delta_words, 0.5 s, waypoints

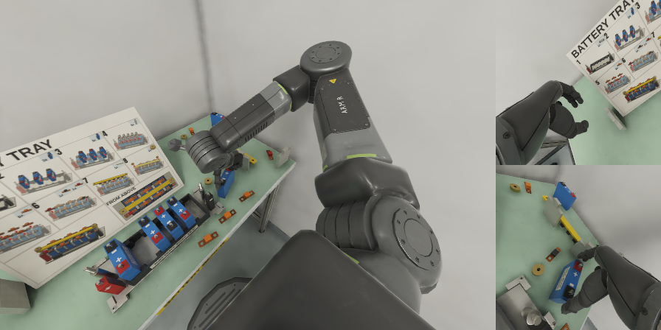R -57 442 361, 0 100 0, 31 0 95, 96, tips 15 -12 123, 24 104 125, 6 106 125, -10 40 66, -21 39 60. L -541 315 13, 0 100 0, 67 0 -75, 36, tips 15 -21 124, 24 -72 125, 6 -72 126, -10 -40 66, -21 -39 59. Base. Head -42 45. Camera 531, 3 74 67, 100 -4 0

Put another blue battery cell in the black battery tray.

R down 18 tipleft 1t500499500i500502500m500500500r500500500l500500499 L right 0t500500500i500500501m500500500r500499499l501500500 B500500500 E501500
